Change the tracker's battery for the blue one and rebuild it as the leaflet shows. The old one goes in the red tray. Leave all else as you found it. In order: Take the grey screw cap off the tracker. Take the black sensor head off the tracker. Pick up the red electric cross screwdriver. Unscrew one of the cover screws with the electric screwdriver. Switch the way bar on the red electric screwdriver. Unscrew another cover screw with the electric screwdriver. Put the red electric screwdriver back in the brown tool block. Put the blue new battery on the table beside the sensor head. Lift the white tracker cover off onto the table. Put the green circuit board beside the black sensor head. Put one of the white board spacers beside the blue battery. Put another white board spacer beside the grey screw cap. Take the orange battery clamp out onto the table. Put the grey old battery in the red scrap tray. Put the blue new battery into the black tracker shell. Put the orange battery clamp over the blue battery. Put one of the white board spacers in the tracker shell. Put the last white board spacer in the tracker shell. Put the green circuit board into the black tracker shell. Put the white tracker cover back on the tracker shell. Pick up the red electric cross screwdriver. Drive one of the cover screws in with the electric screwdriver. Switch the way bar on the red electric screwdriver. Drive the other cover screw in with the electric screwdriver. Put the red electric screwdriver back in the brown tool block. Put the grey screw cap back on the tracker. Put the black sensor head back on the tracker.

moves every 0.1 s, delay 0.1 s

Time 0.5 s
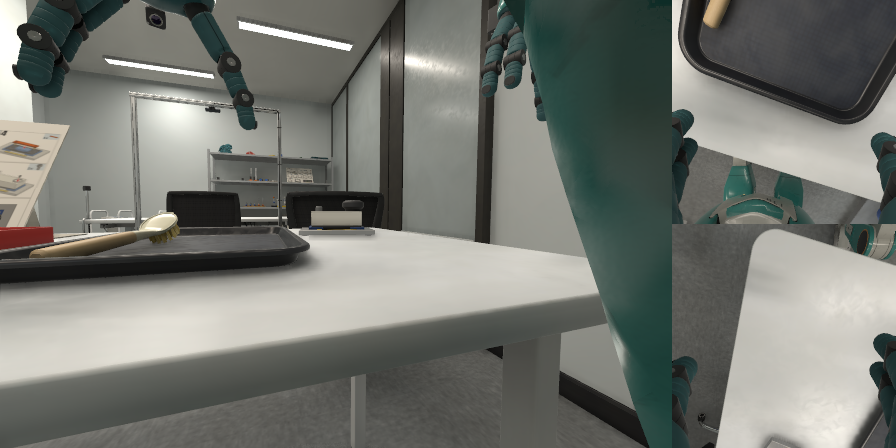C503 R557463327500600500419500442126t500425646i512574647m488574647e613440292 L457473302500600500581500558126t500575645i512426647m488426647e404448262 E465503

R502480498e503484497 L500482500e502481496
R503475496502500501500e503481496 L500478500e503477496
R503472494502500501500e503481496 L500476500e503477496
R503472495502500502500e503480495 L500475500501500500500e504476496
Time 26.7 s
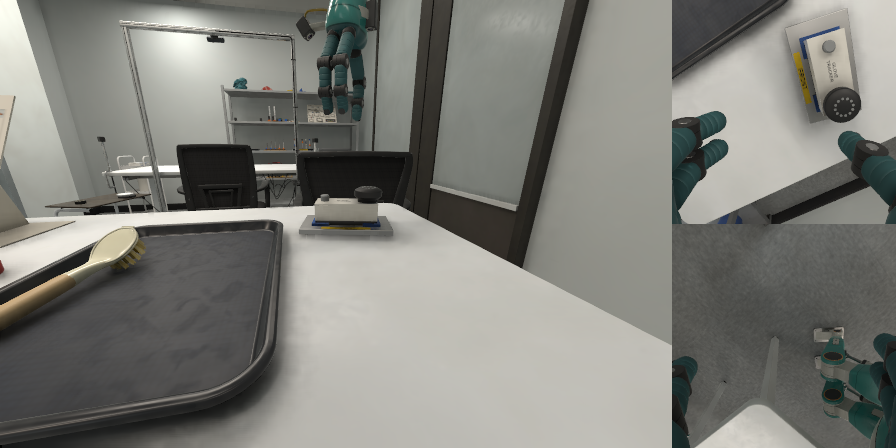C517 R621487223500600499453500412126t500425646i512574647m488574647e607433150 L505483361500600500533500595080t500549645i512451646m488451646e440438328 E524517

L486506520500485500500t500498500i500505500m500505500
L486505518500486500500t500489500i500510500m500510500
L488504515500488500500t500499500i500502500m500502500
L491503512501491500500t500494500i500507500m500507500
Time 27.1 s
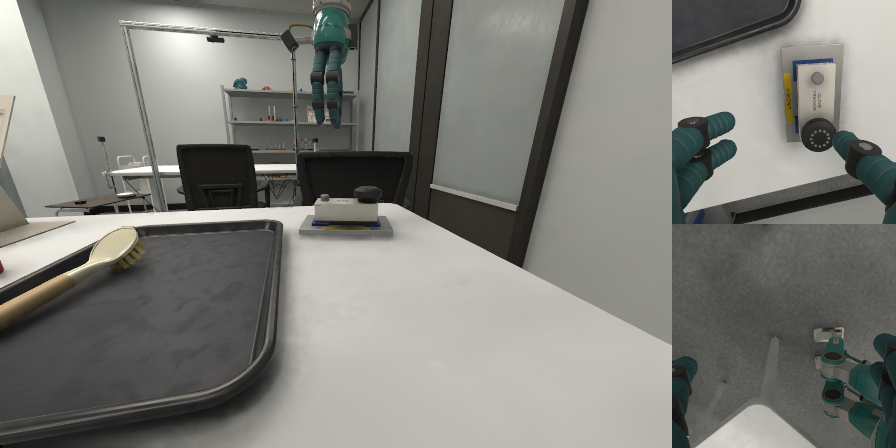C517 R621487223500600499453500412126t500425646i512574647m488574647e607433150 L499485369500600499512501599066t500542646i512459646m488459646e438440328 E524517

L495503508501494500500t500504500i500497500m500497500
L497502504500496500500t500502500
L499501502
hold
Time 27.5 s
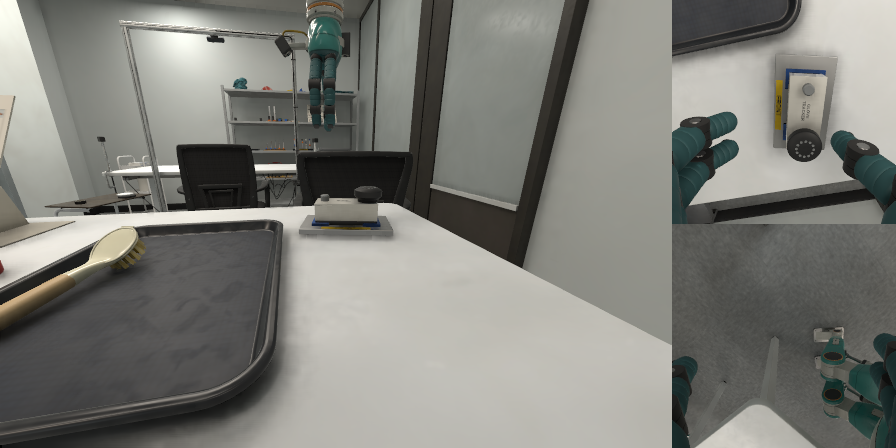C518 R617490226500600499453500412126t500425646i512574647m488574647e603435153 L494488374500600500506500600071t500545646i512457646m488457646e434443331 E524517

hold
hold
L500504501t500497500i500502500m500502500
L500510504t500489499i500508500m500508500
L500519507t500495500i500505500m500505500
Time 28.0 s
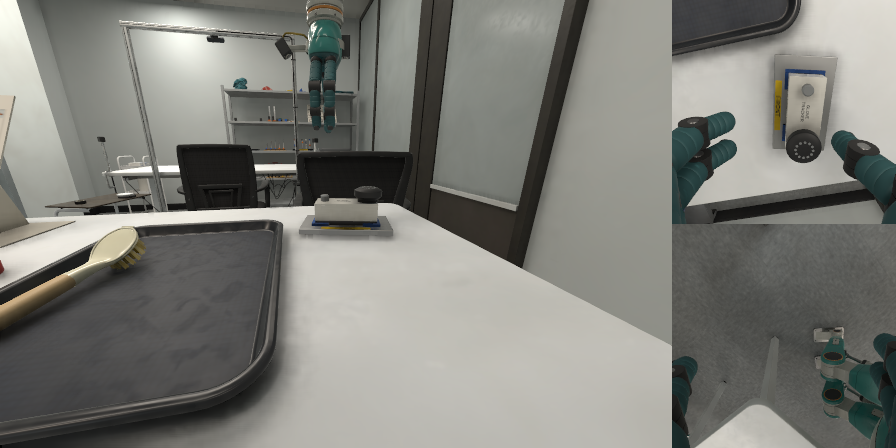C517 R618486224500600499453500412126t500425646i512574647m488574647e605432151 L495487373500600500506500600066t500541646i512458646m488458646e435440329 E524517

L500525509t500495500i500505500m500505500
L499530511i500501500m500501500
L499532513t500491499i500507500m500507500e503512503
L499527511t500497500i500503500m500503500
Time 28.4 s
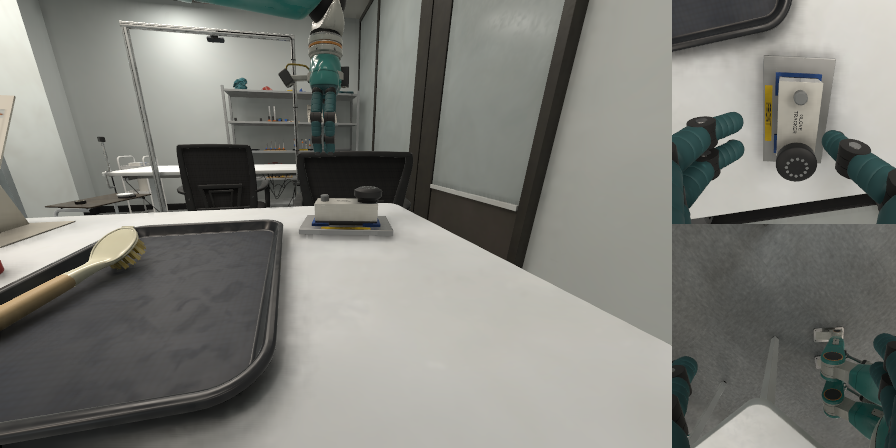C518 R617490226500600500453500412126t500425646i512574647m488574647e603435153 L494503379500600500506500600055t500535645i512463647m488463647e436449333 E524517

L500521508t500495500i500505500m500505500
L500514505501501500500t500496500i500505500m500505500
L500507504t500496500
L500503502i500505500m500505500
